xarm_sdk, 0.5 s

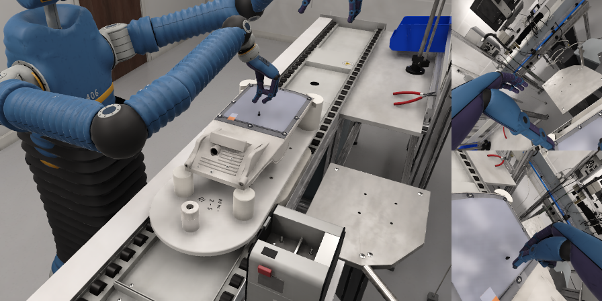R 644 193 269, -8 -3 -100, 94 34 -9, 5, tips 16 25 145, 16 55 141, 6 36 80, -9 31 70. L 794 254 543, 0 0 -100, -100 0 0, 116, tips 15 27 139, 23 -111 142, 6 -111 142, -11 -111 137. Camera 1040 -823 860, -37 72 -59, 89 46 0
right.set_servo_cartesian([643.8, 192.7, 269.3, -174.8, 0.0, 110.0])
right.set_gripper_position(33)
right.move_thumb(16.4, 25.4, 144.8)
right.move_index(15.8, 54.5, 141.2)
right.move_middle(6.2, 35.5, 79.6)
right.move_ring(-8.6, 31.3, 70.4)
left.set_servo_cartesian([794.4, 254.2, 543.1, 179.9, 0.0, -90.0])
left.set_gripper_position(850)
left.move_thumb(15.1, 26.8, 138.8)
left.move_index(23.1, -110.9, 142.2)
left.move_middle(6.0, -110.8, 142.1)
left.move_ring(-10.5, -111.5, 137.5)

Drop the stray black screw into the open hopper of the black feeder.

right.set_servo_cartesian([643.8, 194.8, 269.1, -175.0, -0.1, 110.0])
right.set_gripper_position(43)
right.move_thumb(14.9, 24.6, 144.1)
right.move_index(15.5, 58.2, 141.7)
right.move_middle(6.3, 34.7, 80.0)
right.move_ring(-8.6, 31.6, 70.6)
left.set_servo_cartesian([794.6, 254.3, 542.9, 179.9, 0.1, -90.0])
